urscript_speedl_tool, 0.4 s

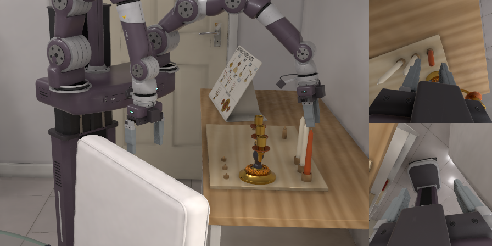R -105 555 1460, 0 100 0, -70 0 -71, 94. L 419 535 1638, 18 98 -10, -51 0 -86, 40. Base. Camera 751, 1 32 95, 100 -2 0

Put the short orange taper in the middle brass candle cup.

speedl(in_tool([0.000, 0.000, 0.000, 0.00, 0.00, 0.00]), a=5) # right
rq_move(0) # right
speedl(in_tool([-0.004, 0.003, 0.012, -0.01, 0.00, 0.00]), a=5) # left
rq_move(147) # left
set_base([0.000, 0.000, 0.000])
